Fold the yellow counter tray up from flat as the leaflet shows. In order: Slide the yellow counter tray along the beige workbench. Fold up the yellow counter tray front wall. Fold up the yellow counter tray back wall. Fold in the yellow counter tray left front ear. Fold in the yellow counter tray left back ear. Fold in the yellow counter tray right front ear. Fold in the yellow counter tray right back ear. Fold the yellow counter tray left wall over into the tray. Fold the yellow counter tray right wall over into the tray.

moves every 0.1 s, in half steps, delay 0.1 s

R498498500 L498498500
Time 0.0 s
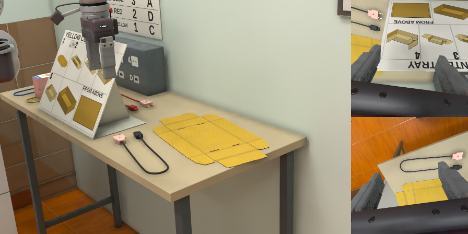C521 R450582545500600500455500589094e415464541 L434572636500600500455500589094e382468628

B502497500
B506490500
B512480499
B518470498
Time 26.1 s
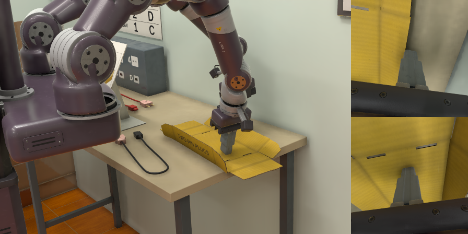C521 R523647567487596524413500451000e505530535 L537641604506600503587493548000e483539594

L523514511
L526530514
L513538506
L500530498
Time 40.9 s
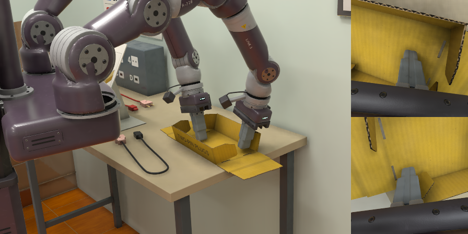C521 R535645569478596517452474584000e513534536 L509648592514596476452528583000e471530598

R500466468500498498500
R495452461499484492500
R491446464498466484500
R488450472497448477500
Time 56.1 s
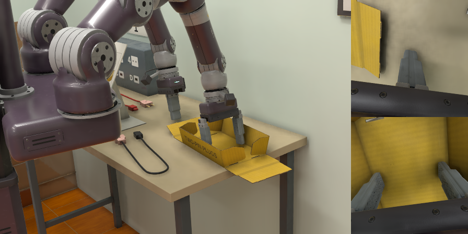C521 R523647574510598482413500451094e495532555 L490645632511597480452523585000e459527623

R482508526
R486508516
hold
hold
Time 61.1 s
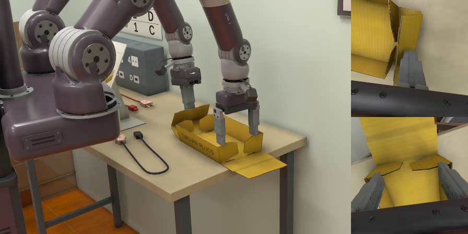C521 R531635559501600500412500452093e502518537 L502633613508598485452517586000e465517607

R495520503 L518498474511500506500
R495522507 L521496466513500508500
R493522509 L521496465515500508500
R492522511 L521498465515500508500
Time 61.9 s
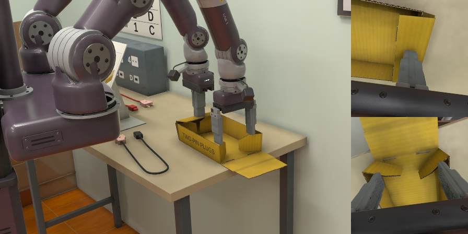C521 R529636563501600499413501451093e501519540 L509633600499600502450498587000e472519592

hold
hold
hold
hold
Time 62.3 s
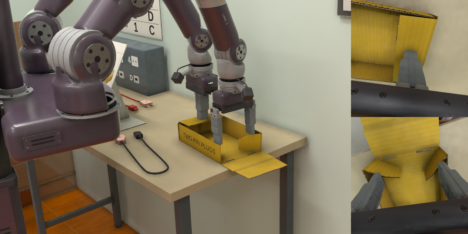C521 R529636563502600499413501451093e501519540 L510634598499600502451498587000e472519591

hold
L502502502
L502504502
hold
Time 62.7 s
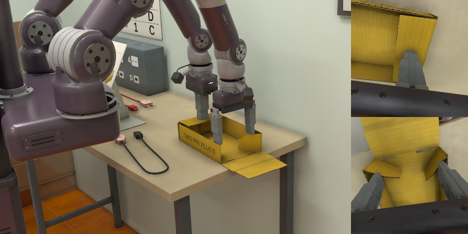C521 R529636563502600500413501451093e501519540 L510634598499600501451498587000e473519591

hold
L503506496
L503510492500498500500
R498524500 L503514492
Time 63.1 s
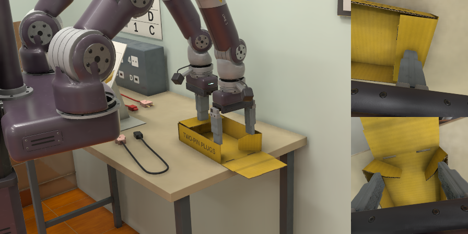C521 R529636563501600499413501451093e501519540 L510635597499600502450498587000e473520591

L501516494
L500518500498500500500
L497518504496500497500
L497516508492500497500
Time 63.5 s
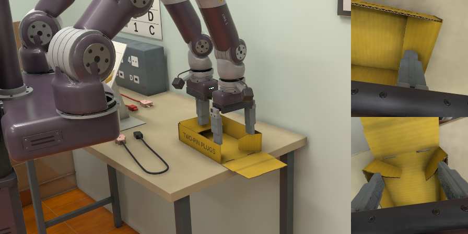C521 R529636563501600500413501451093e501519540 L510638597500600501450499586000e474522591

R498522498 L495514509492500497500
L494512511493500495500
L494508513493500495500
L494506513
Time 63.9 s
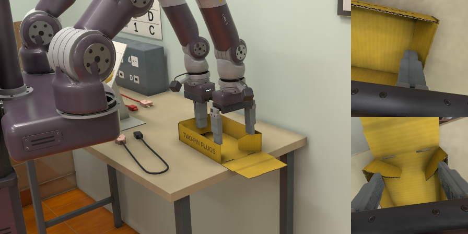C521 R529636563501600500413501451093e501519540 L509640599503600495450506586000e474523594

L494506513
L494512511505500505500
L497518508511500508500
L497524506513500508500
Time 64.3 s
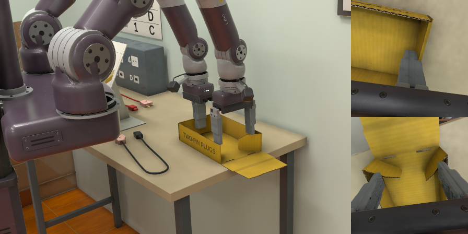C521 R529636563501600500413501451093e501519540 L508641600502600496450505586000e474524596

L499528504509500505500
L500526502505500505500
L500522502502500502500
hold
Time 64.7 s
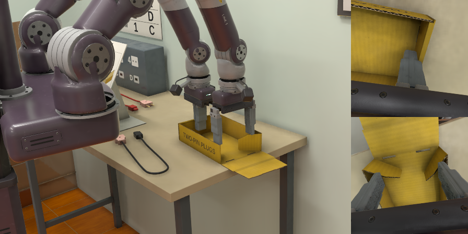C521 R529636563501600500413501451093e501520540 L508643601499600503450497586000e475525593

hold
L500508502
R500518498 L500494498
R501494496500504502500 L508490489
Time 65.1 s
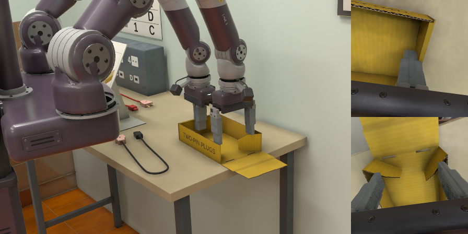C521 R529636563501600500413501451093e501519540 L508642601499600502450497586000e475525593

R503470492500512502500 L513492480498500500500
R513468480500534500500 L514504472491500495500
R519482464500554498500 L512516471483500490500
R522498459498566498500 L511522475482500487500
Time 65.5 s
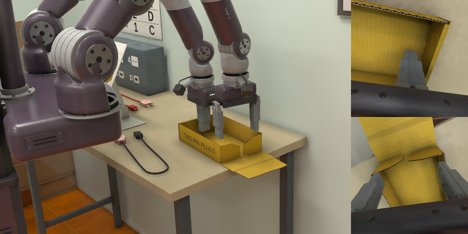C521 R531631560500600499406500467094e501516537 L511643596501600497450503586000e475525592

R526506457498570500500 L509522481483500490500
R528510455498570498500 L506518489491500493500
R526510457498568498500 L503514496
R524510455499568496500 L498512498
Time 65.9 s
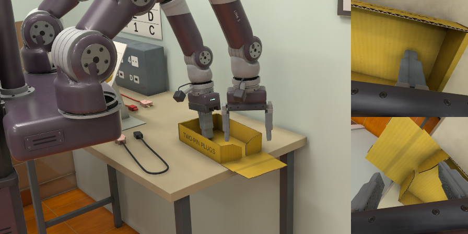C521 R537633551501600498402501519094e505516532 L513647593506599488450513586000e476529593

R524510455499568496500 L498512500
R526510455499568496500 L498516500
R528512457499568496500 L498520500
R525512461499564496500 L498522500
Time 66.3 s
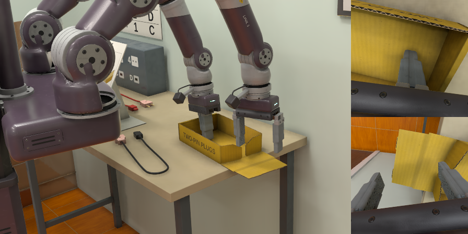C521 R543635540502600497424504565094e509518527 L513648593507599489450514586000e477530594

R523508465498554498500
R513504480500532498500
R505500495
hold
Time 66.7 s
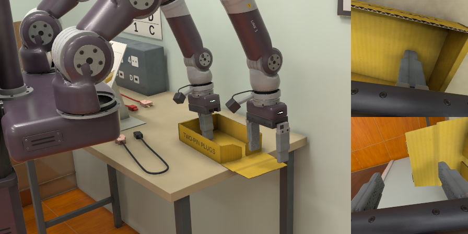C521 R546637534503600496450505586094e512520523 L513648593507599489450513586000e477530594

hold
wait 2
R502502502
R503502505
hold
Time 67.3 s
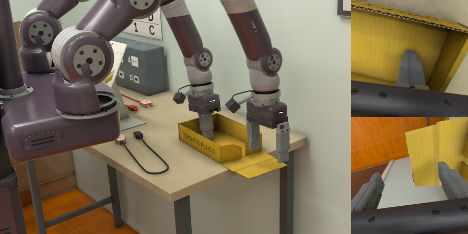C521 R547637535503600496449505586094e512520523 L513648593507599488450514586000e477530594

hold
hold
R507504493504502503460
R512508485509502507460
R512512484513500510460
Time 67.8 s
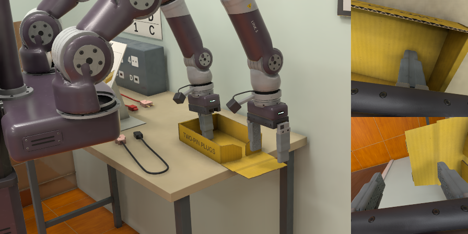C521 R547637534502600497450504586076e513521522 L513648593507599488450514586000e477530594

R510516487515500508460
R507520493515500508464
R503524496515500508500
R500530500515500508500
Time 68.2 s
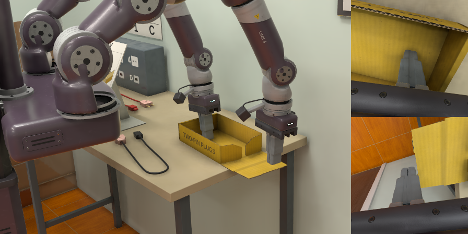C521 R550641531494599509450489586000e518526515 L513648593507599489450513586000e477530594

R499536504513500508500
R497542506511500506500
R495540509508500503500
R492530511504500503500
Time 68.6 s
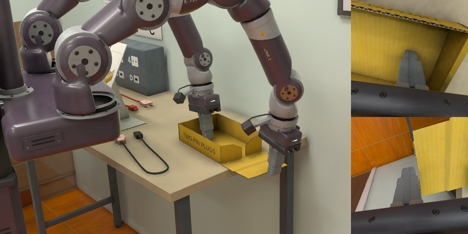C521 R549648532490598517451480584000e521532513 L513648593507599489450513586000e477530594

R494518513
R494508511
R495502507
R497498506
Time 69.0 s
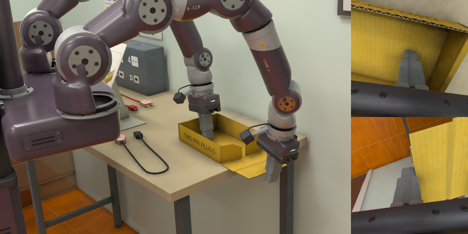C521 R548653534489597519451478584000e522536515 L513648593507599488450513586000e477530594

hold
hold
hold
R497488506502500500500
R495476509504500503500
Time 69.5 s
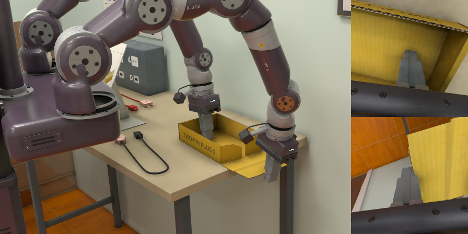C521 R548653534489598519451478584000e522536515 L513648593507599489450513586000e477530594

R490470513504500503500
R487468518504500503500
R482472526
R480478532
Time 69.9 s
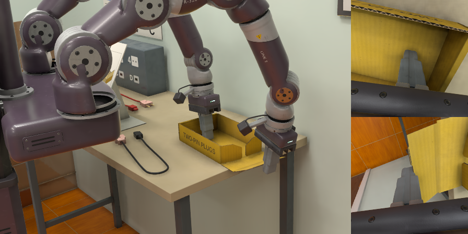C521 R547647536488597522452475584000e520531514 L513648593507599489450513586000e477530594

R477488535501500504500
R481492534503500505500
R484486528502500502500
R489478523498500498500
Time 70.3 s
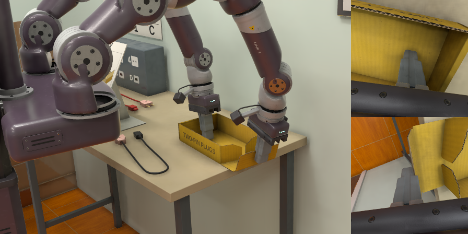C521 R543643542486596523452473584000e517528518 L513648593507599488450513586000e477530594

R487474524495500495500
R486472528491498495500
R486470530487500494500
R484472532485500492500
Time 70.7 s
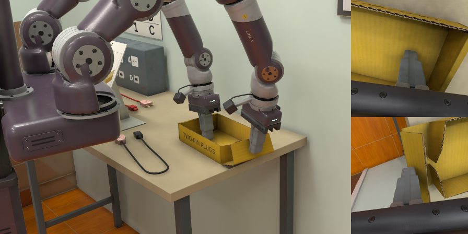C521 R540637547490598517451480585000e512521524 L513648593507599489450513586000e477530594

R481478536483500490500
R478484539481500489500
R476492543481500489500
R476498545485500490500
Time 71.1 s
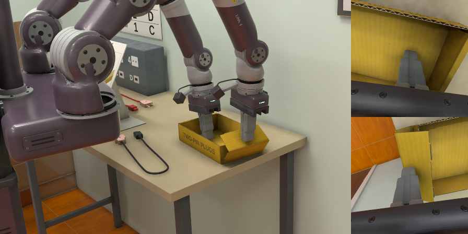C521 R536633554496600506450493586000e506517531 L513648593507599488450514586000e477530594

R476506541491500495500
R481512536
R489510521
hold
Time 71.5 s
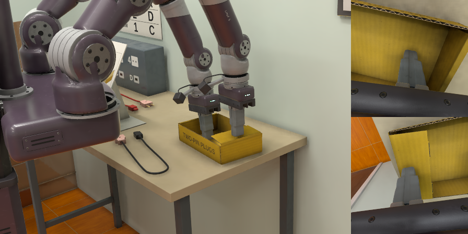C521 R531634563501600498450502587000e501519539 L513648593507599488450514586000e477530594

hold
hold
hold
R497506506
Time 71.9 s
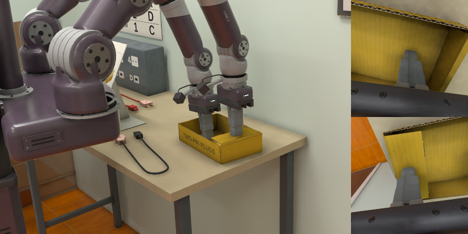C521 R530634563501600498450502587000e501519540 L513648593507599488450514586000e477530594

R494510511
R494514511
R497516506
R502518502502500500500
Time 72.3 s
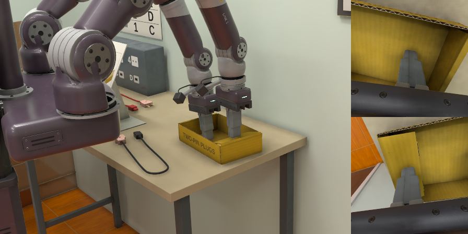C521 R529636565501600498450502587000e501520541 L513648593507599488450514586000e477530594

R504516499504500503500
R507514495506500503500
R507512491508500503500
R508512489509500505500
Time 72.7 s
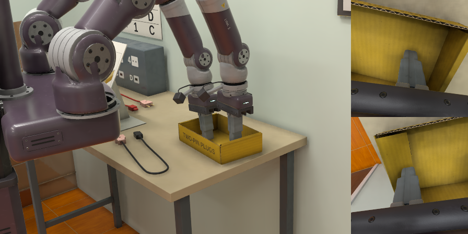C521 R530639564499600501450499587000e502522541 L513648593507599488450514586000e477530594

R508510489507500505500
R508506487504500503500
R508506489
R506512489494500497500
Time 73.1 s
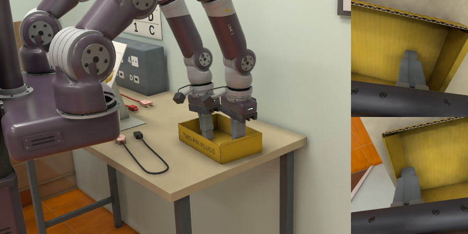C521 R531641562497600506450493586000e505523538 L513648593507599488450514586000e477530594

R505518491489500494500
R503522494487500494500
R500528498489500494500
hold
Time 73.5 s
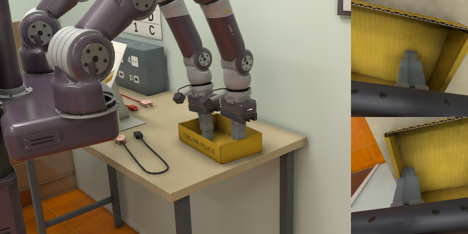C521 R532643561501600498450502587000e505526540 L513648593508599488450514586000e477530594

R500520498498500500500
hold
hold
R498506502 L498500500
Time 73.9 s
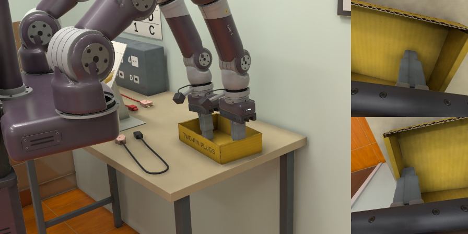C521 R532643561502600498450503587000e504526541 L513648593508599488450514586000e477530594

R495490505502500502500 L498476502503500505500
R495468507504500503500 L495448507507500505500
R493448505504500503500 L486426512511500506500
R494436499 L479420519511500506500
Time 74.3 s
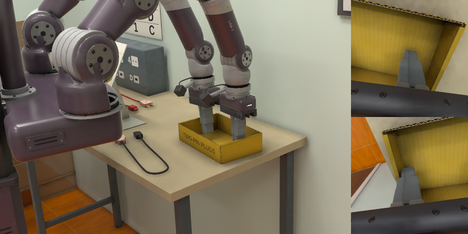C521 R532637563500600499450501587000e502520539 L512638595504600493450508586000e473521592

R499440496 L481428524511500508500
R501462496 L489454519
R500488498 L495486507504500503500
hold
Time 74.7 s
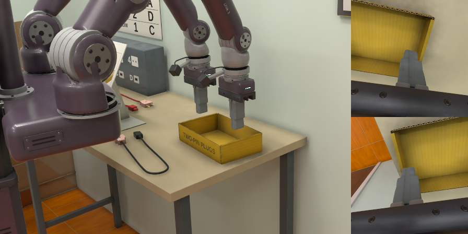C521 R531628562500600500450500587000e500514537 L510628598501600498450503586000e469514592

hold
hold
hold
R496498497 L498498498
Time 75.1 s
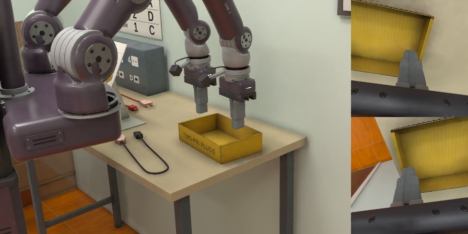C521 R532628562500600499450500587000e500514537 L510629598501600498450502586000e469514592

R496498497 L496496497
R496500497
L498498498
hold
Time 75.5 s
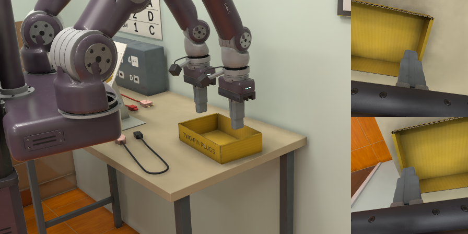C521 R531628562500600499450500587000e499514537 L509628598501600498450502586000e469514592

hold
R488470470502500500540 L466472510500500500540
R478442440502500500540 L435444517502500502540
R471432429500500500540 L423432518502500502540
R473438434498500500540 L427436518502500502540
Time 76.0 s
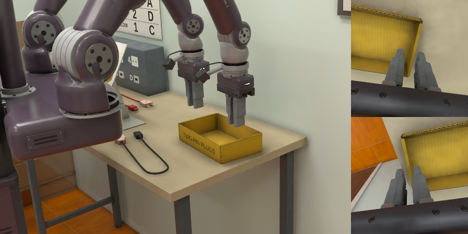C521 R529622556500600501450499587031e497507531 L503622600501600499450501587037e463507592

R479448445498500500540 L441446518502500502540
R485464460500500502524 L458462512502500502518
R493480477e494480487 L477480507e480486499
Re500492498 Le500492502
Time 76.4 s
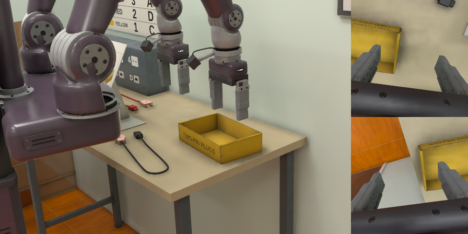C521 R524611544500600501450499587093e490497522 L491611603501600500450501587094e451497593

R498500498498500500500 L496498499
hold
L496498499
hold
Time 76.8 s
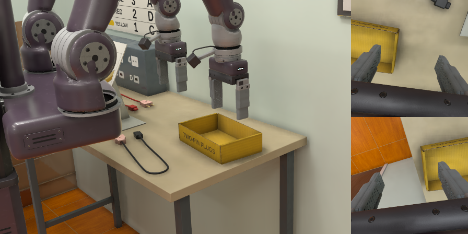C521 R524611543500600500450500587094e490496522 L490610604500600500450500587094e451496593

R498498500
hold
R500498500
hold
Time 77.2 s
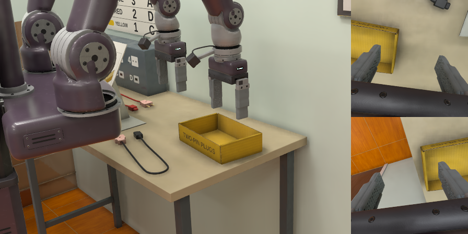C521 R524611543500600500450500587094e490496522 L490610604500600500450500587094e451496593

hold
R498498500
hold
hold
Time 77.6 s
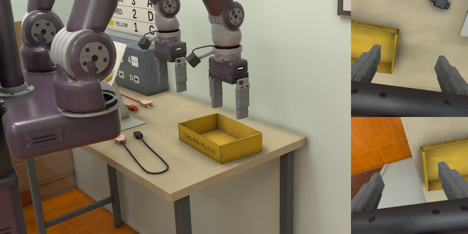C521 R524610543500600500450500587094e490496522 L490610604500600500450500587094e451496593

hold
hold
hold
hold
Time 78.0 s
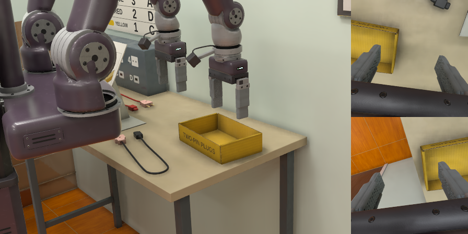C521 R525610543500600500450500587094e490496522 L490610604500600500450500587094e451496593

done
